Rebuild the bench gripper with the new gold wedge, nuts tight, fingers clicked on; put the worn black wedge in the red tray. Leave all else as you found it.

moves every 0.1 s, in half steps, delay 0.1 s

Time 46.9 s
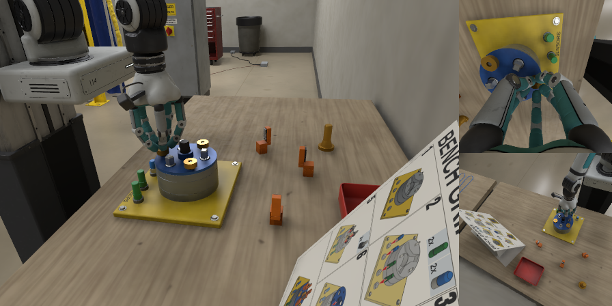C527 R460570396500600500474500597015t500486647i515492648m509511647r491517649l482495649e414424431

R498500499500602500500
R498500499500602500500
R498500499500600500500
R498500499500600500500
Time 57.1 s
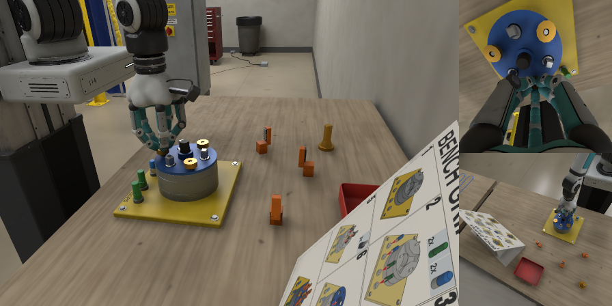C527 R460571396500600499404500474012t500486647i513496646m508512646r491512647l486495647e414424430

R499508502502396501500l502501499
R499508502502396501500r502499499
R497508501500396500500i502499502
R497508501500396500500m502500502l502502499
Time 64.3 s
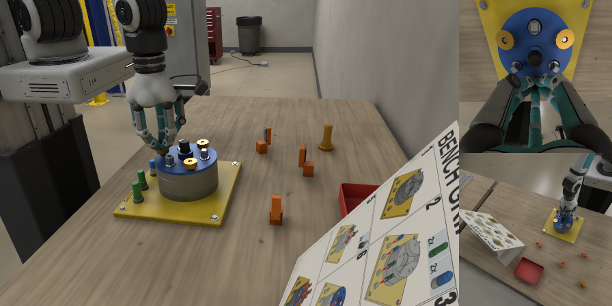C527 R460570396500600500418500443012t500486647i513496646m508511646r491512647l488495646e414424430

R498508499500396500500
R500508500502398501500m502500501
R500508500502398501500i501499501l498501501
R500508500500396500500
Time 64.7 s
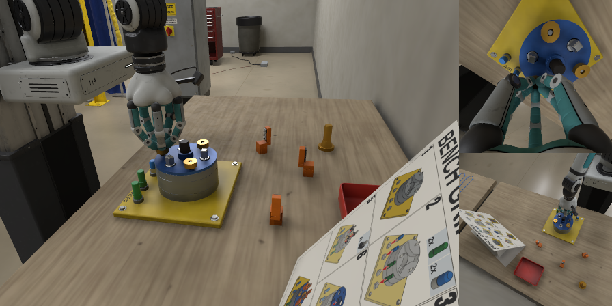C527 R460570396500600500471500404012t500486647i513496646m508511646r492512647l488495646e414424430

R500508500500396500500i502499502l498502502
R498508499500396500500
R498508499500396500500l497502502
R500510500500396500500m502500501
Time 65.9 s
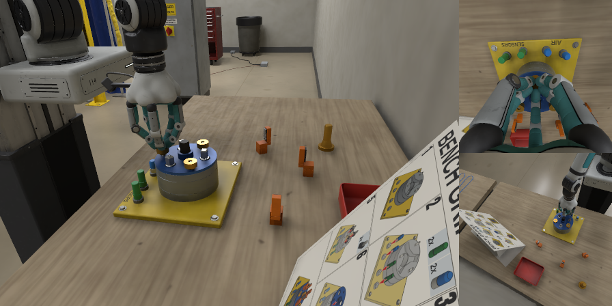C527 R460570396500600500589500546010t500486647i513496647m508511647r493511646l486497646e414424430

R498508499500396500500r499501501
R498508499500396500500l497500502
R498508499498396499500m503502502
R498508499500396500500
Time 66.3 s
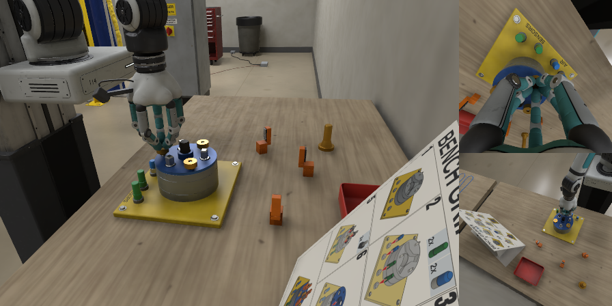C527 R460570396500600500530500595011t500486647i513496646m508511646r493511646l487497646e414424430

R498508499500396500500i502498502l497499502
R498508499500396500500
R498508499500398500500
R498508499500428500500
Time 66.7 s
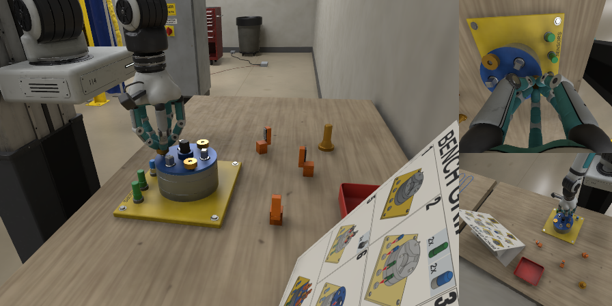C527 R460570396500600500446500584011t500486647i513496647m508511647r492511646l487497647e414424430

R498510499500468500500l496498502
hold
hold
R498502499i503497502
R498496499500506500500l496497502
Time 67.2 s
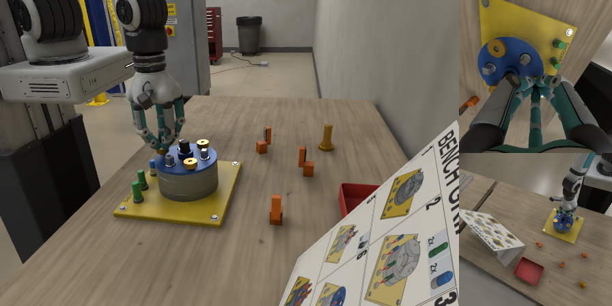C527 R460570396500600500436500577012t500486647i513496647m508511647r492511646l487497647e414423431

R498494499500542500500m500501500
R498496499500580500500i501500500m498499499l501500499
R498498499500598500500i498502499l503501499
R498500499500600500500
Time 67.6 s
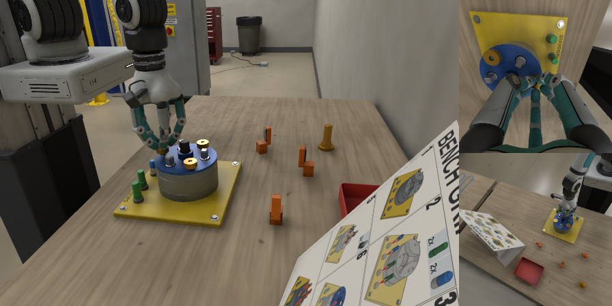C527 R460569396500600500463500593013t500486647i516494648m510512648r492511646l484494648e413423431

R498500499500600500500i498501499l502501499
R500498500500602500500
R500498500500602500500
R498500499500600500500
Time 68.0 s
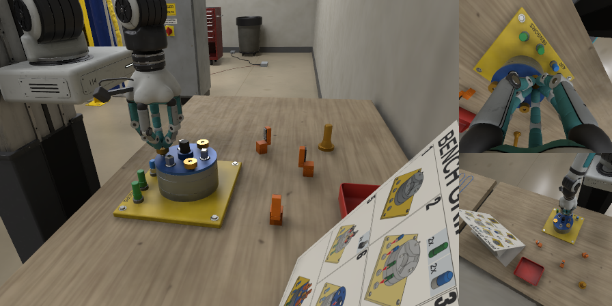C527 R460569396500600500540500592012t500486647i514495647m509512647r492511646l487496647e413423431

R498500499500600500500
R498500499500600500500
R498498499500600500500
R498498499500602500500
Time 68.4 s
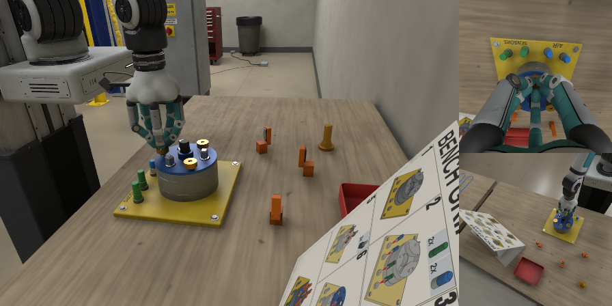C527 R460569396500600500593500538012t500486647i513495647m509512647r492511646l487496647e413423431

R500500500500602500500
R500500500500600500500
R498500499500600500500
R498498499500600500500
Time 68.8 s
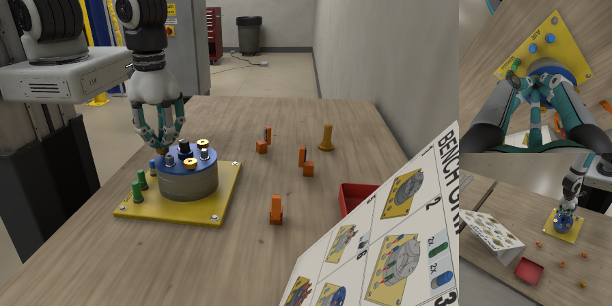C527 R460569396500600500588500453012t500486647i513495647m509512647r492511646l487496647e413423431

R498498499500602500500
R498500499500602500500
R498500499500600500500
R498500499500600500500
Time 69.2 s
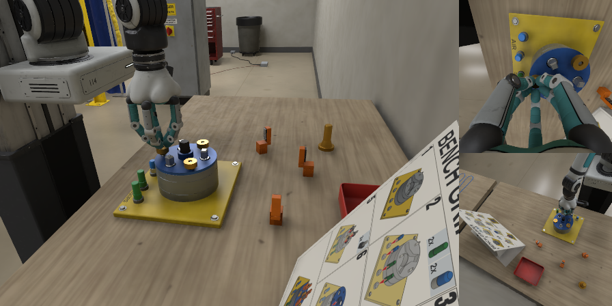C527 R460569396500600500529500404012t500486647i513495647m509512647r492511646l487496647e413423431

R498498499500600500500
R500498500500600500500
R500500500498602499500
R498500499498602499500
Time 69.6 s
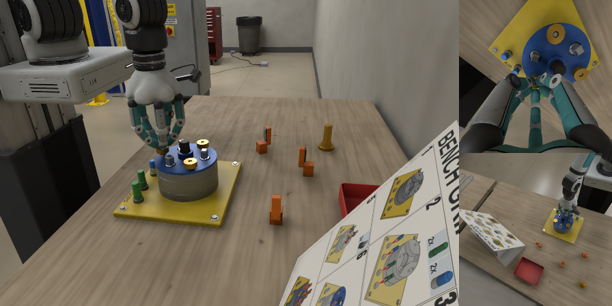C527 R460569396500600500454500411012t500486647i513495647m509512647r492511646l487496647e413423431

R498498499500600500500
R498498499501600498500
R498500499500600500500
R498500499500600500500
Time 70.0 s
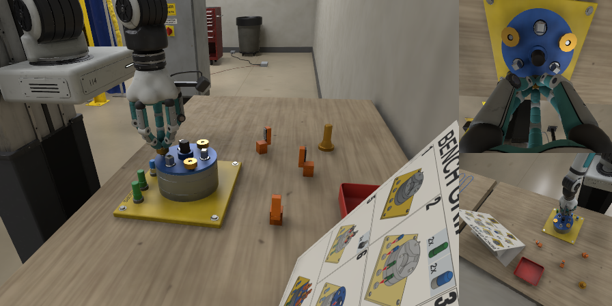C527 R460569396500600500405500469012t500486647i513495647m509512647r492511646l487496647e413423431

R500500500500602500500
R497500501500592500500
R498506499500552500500
R498510499500506500500
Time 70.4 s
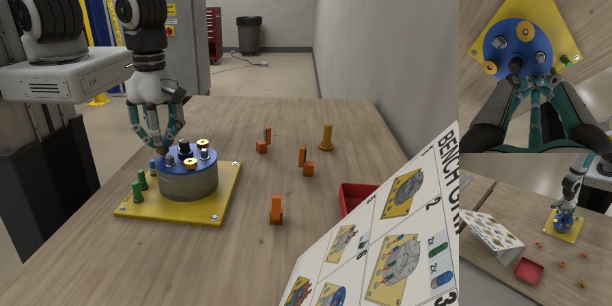C527 R460569396500600500406500534012t500486647i513495647m509512647r492511646l487496647e413423431

R500508500500454500500
R497508501500414500500
R497508501500398500500
R497508501500394500500
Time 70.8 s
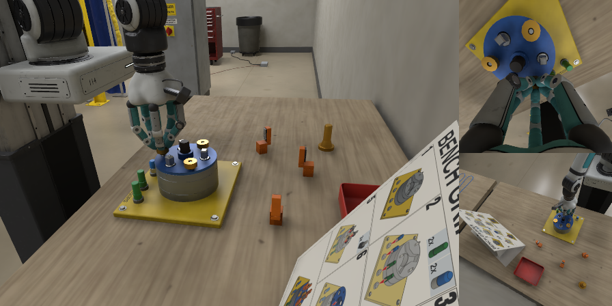C527 R460570396500600500400500498012t500486647i513496646m509512647r492511646l487495646e414423430

R497508501500394500500
R497508501500394500500
R498508499502394501500r500501501
R498508499501394503500l499500501
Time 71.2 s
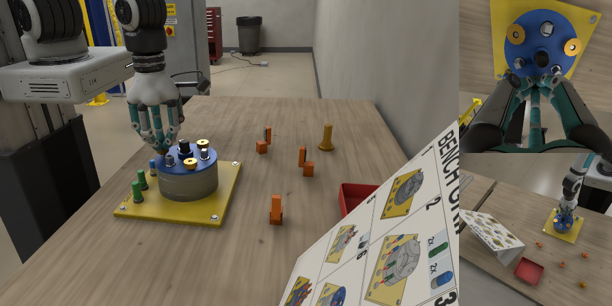C527 R460570396501600500432500427012t500486647i513496646m509512647r492511646l487495646e414423430

R497508501499394502500
R497508501500394500500i501499501l499501501
R498508499500394500500i501498501
R498508499500394500500r500502501
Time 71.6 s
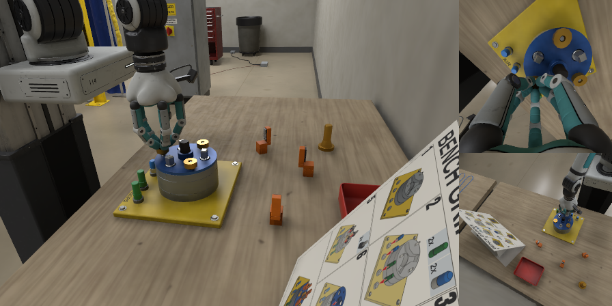C527 R460570396500600500495500400012t500486647i513496646m509512647r492511646l487495646e414423431

R498508499502394501500
R496508499502394501500
R498508499500394500500
R497508501500394500500r500503501
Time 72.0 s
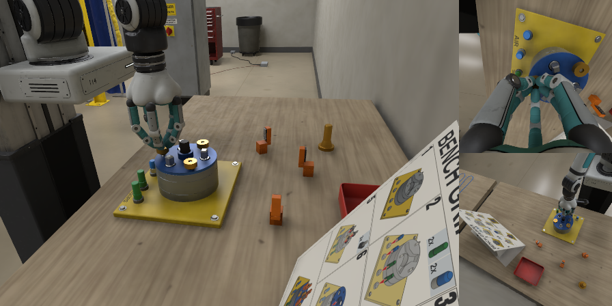C527 R460570396500600500575500434011t500486647i513496647m509512647r492510646l487495646e414423430

R497508501500394500500l498501501
R498508499500394500500
R498508499499394502500
R498508499499394502500m499499499
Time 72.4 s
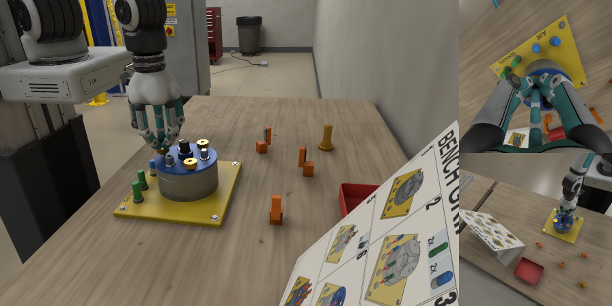C527 R460570396500600500600500508012t500486647i513496646m509512647r492511646l487496646e414424430

R498508499500394500500
R498508499500394500500i501497501
R498508499500402500500l497501502
R498500499500438500500r499503502
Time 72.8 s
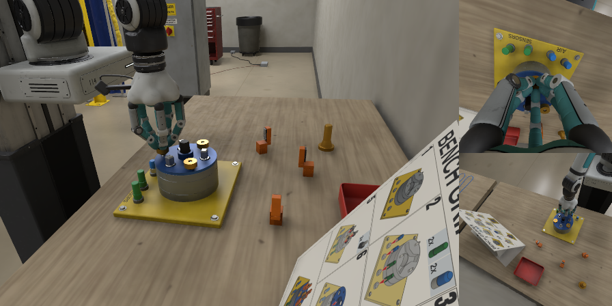C527 R460570396500600500571500570012t500486647i513496646m509512647r492511646l487496646e414423431

R498494499
R500494500i500500501m499499499r499501501
R500496500500498500500i500502500r500499499l500500499
R498498499i499502499r500498499l501499499
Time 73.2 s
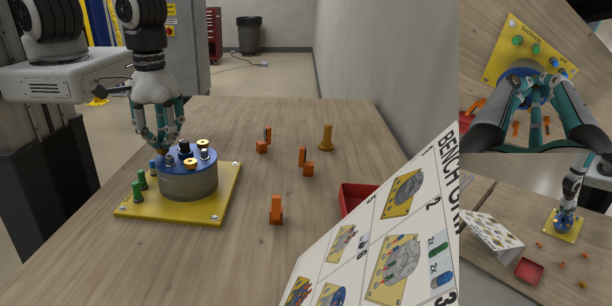C527 R460569396500600500550500586013t500486647i514494647m508511646r491513648l485497648e413423431

Rm500501501l502499499
Rt500499500i501500500m501502501r499500500l500499500
Rt500495500i505499500m503504501r498503500l496498500
Rt500492500i508498500m505506500r496506500l493497500
Rt500490500i510497500m506508500r494508500l490497500
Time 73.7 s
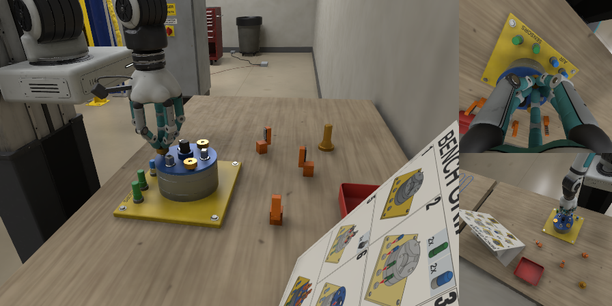C527 R460569396500600500550500587016t500483647i515495647m509513647r490513647l485495647e413423431

hold
hold
Rl498499500
Rm501501500
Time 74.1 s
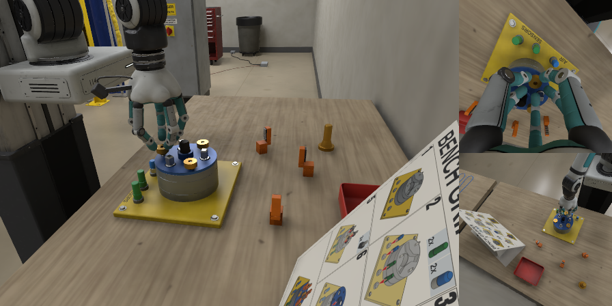C527 R460569396500600500550500587034t500475647i524492647m515520647r485520647l476492647e413423431

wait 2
R498500499
R498508499
R498516499
R500518500
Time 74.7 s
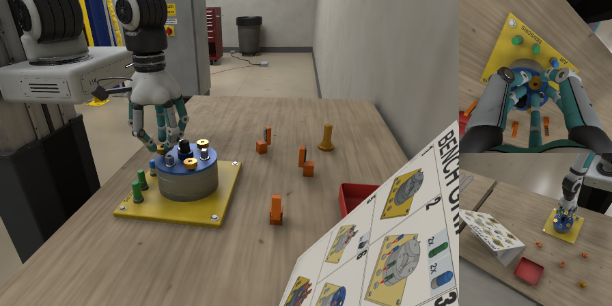C527 R460571396500600500550500587034t500475647i524492647m515521647r485520647l476492647e415424430

R500514500
R498506499
hold
hold
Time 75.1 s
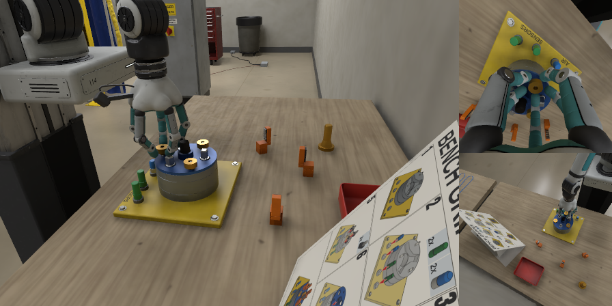C527 R460573396500600500550500587034t500475647i524492647m515521647r485520647l476492647e416424429

hold
Rt500504500i496501500m498497500r503497500l504501500
Rt500506500i495502500m497496500r504495500l505502500
Ri495502500m497496500l505502500
Rt500506500i494502500m497495500r504495500l506502500
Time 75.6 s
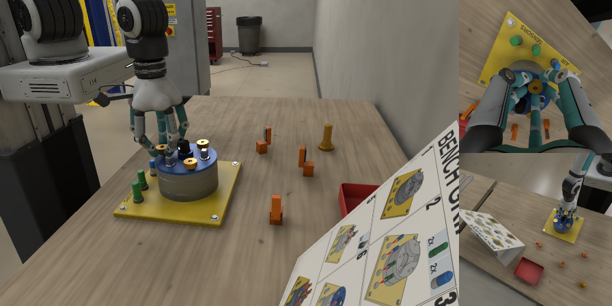C527 R460573396500600500550500587027t500479647i521493647m513518647r487517647l479493647e416424429

Rt500506500i494502500m497495500r504495500l506502500
Rt500501499i494502499m499499499r501499499l501500499
Rt500506496i492502495m494493495r505492495l509503495
Rt500512493i484505490m490486490r510485489l516505490
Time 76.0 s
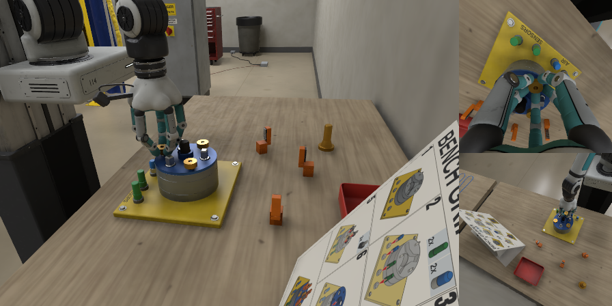C527 R460573396500600500550500587023t500481648i518495648m512516648r489516648l481494648e416424429

hold
R500496500m491488492
R500494500i486504492l515506492
R498492499
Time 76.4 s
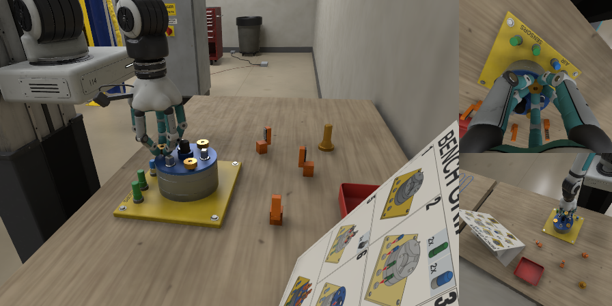C527 R460573396500600500550500587020t500482647i517495647m511515646r489515647l483494647e416424429

hold
R498496499
hold
hold
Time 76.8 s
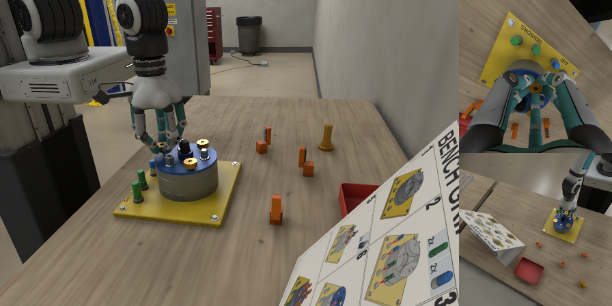C527 R460572396500600500550500587020t500483647i517495647m511515646r489515647l483494647e415424430

hold
R498472499
R498446495i485503491m490489492l514507491
R491446467
R488460431500496500500
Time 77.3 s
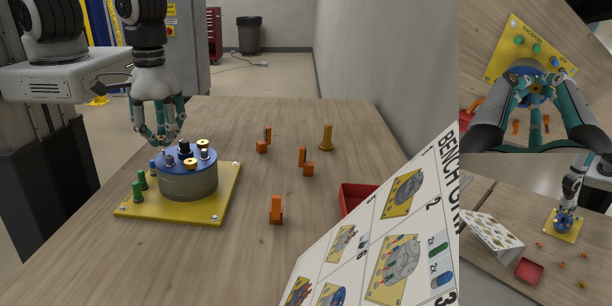C527 R460566396500600500550500587020t500483646i517495646m511515646r489515647l483494647e410422433

R486480407t500512493i483504490m489487490r511485489l516507490
R483496397500496500500t500513493i482504489m488485489r513483488l518508489
R483502393500494500500t500515492i480505488m486484488r514481487l520509488
R482506395r514481486
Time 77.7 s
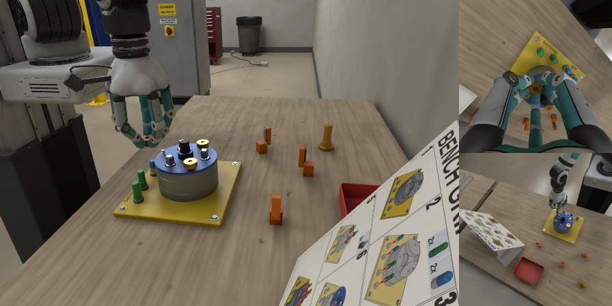C527 R457561377500600500547500588020t500483646i517495646m511515646r490515647l483494646e410423428

R484524402497496501500
R485546409497494501500r513481486l520509487
R487570427
R492586448497496501500
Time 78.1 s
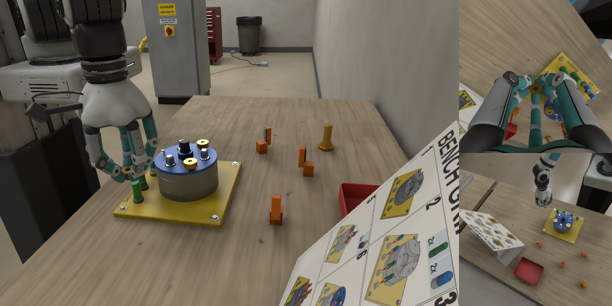C527 R454566355500600500544500590020t500483646i517495646m511515646r490515647l483494646e416429413

R494594470498494499500
R497590486498496499500
R498570495
R499550502
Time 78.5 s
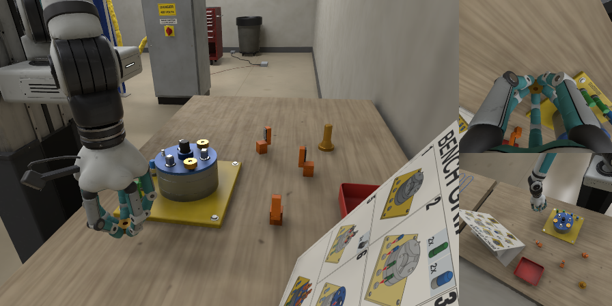C527 R453588346500600500541500591020t500483646i517495646m511515646r490515647l483494646e424442395

R499532504498498499500
R499520504t500512493i483503490m487487490r511483488l516509489
R499510502t500511494i485503492m488489492r510485490l514508491
Rt500510495m489490493l514508492
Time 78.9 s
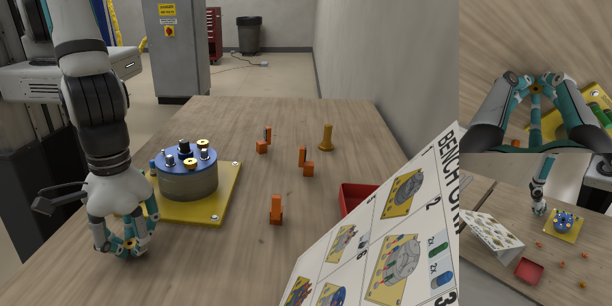C527 R453595347500600500540500592020t500483646i517495646m511515646r490515647l483494646e426445392

Rm488489492
Rt500512493i482503490m486487490r512483488l517508490
Rt500510495i486503492m489489492r509486491l514507492
Rt500503499i495501498m496496498r503495498l505502498
Rt500499500i501500500m500501500r499500500l499500500
Rm500501500
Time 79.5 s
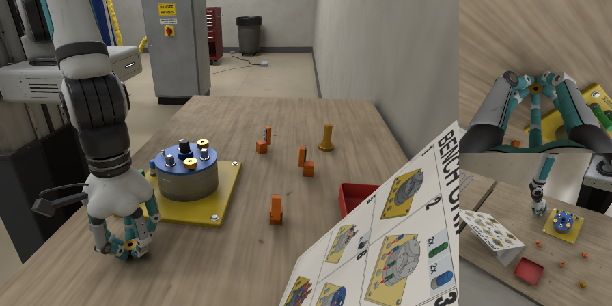C527 R453595347500600499540500592022t500482647i518495647m512516647r489516647l482494647e426445392

R497502501t500499500m500501500r500501500l499500500
Ri501500500m500501500r500501500
R499500502t500497500i503499500m502502500r498502500l497499500
Rt500492500i507497500m504506500r496505499l493498500
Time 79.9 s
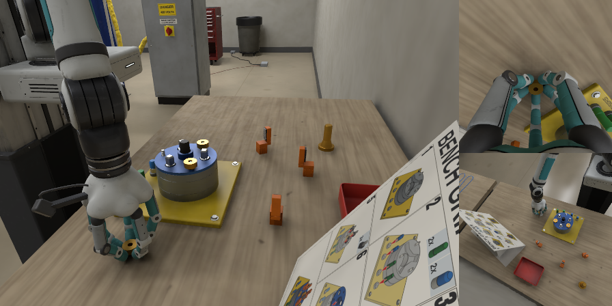C527 R453595346500600499540500592025t500480647i520495647m513517647r488518648l480494647e426445392

Rt500490500i509496500m506508500r494508499l490497500
Rt500491500i508497500
Ri505498500m502504500
hold
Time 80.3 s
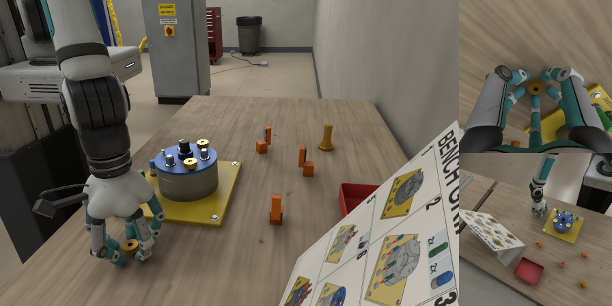C527 R453595347500600499540501592043t500470647i528491646m518524647r483524646l472491647e426445392

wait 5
R499498504
hold
hold
hold
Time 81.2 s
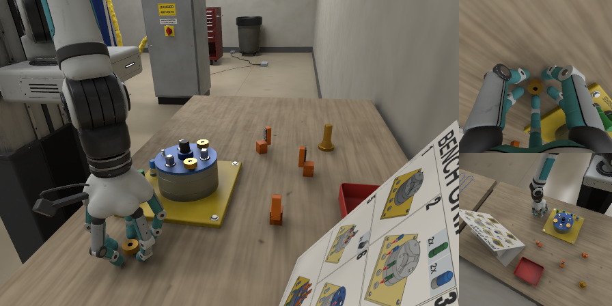C527 R453595347500600499540501592046t500469647i529491646m518525647r482525647l471491647e426445392

R499488502
R499478502500504500500
R497468501500516500500
R497462501500530500500
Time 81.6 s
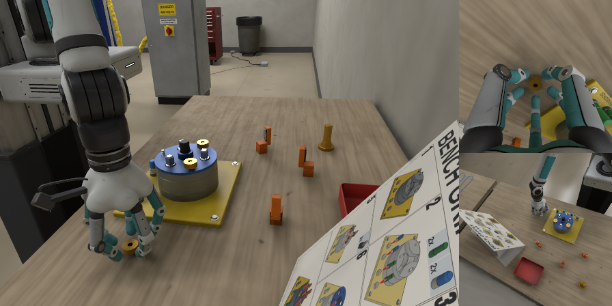C527 R453592347500600499543501590046t500469647i529491646m518525647r482525647l471491647e425444393

R499458502500556500500
R500458504500580500500
R500458504500588500500
R502458505500588500500
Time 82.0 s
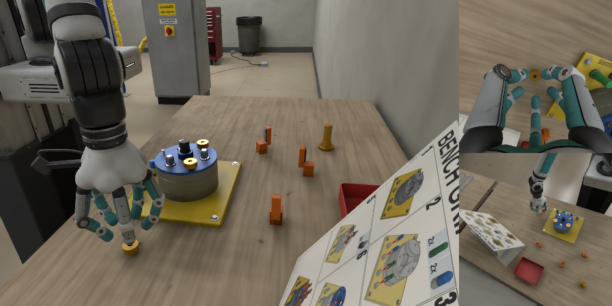C527 R453582347500600499585501553046t500469647i529491646m518525647r482525647l470491647e422438400

R503458508501590498500
R505458510501590498500
R507460511500590500500
R508462514500590500500
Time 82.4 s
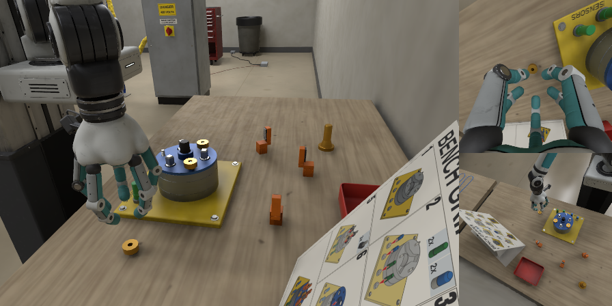C527 R454574349500600499600500495046t500469647i529491646m518525647r482525647l470491647e419434404

R509464516500590500500
R511466521501590498500
R515468523501590498500
R516472525502590501500
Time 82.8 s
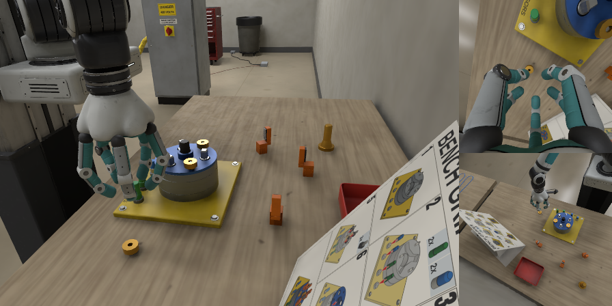C527 R457565353500600499567499426046t500469647i529491646m518525647r482525647l470491647e417430412

R518480530502590501500
R520484533501588498500
R521488534501588498500
R521494534500590500500
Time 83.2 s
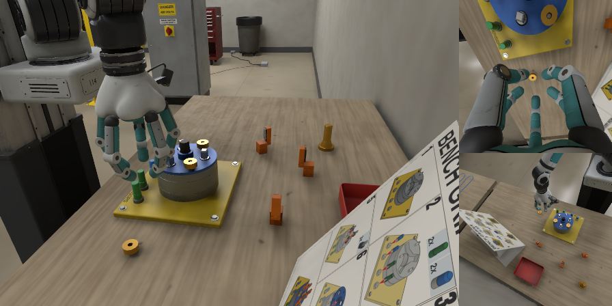C527 R462562360500600500505500400046t500469647i529491646m518525647r482525647l470491647e417428417

R521498534500590500500
R521498534501590498500
R521498534501590498500
R521498534500590500500
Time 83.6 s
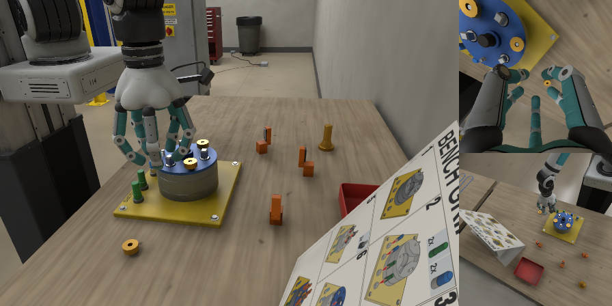C527 R467562368500600500439500420046t500469647i529491646m518525647r482525647l470491647e418427420

R521498534500590500500
R523500534501590498500
R521500534501590498500
R521500534500590500500
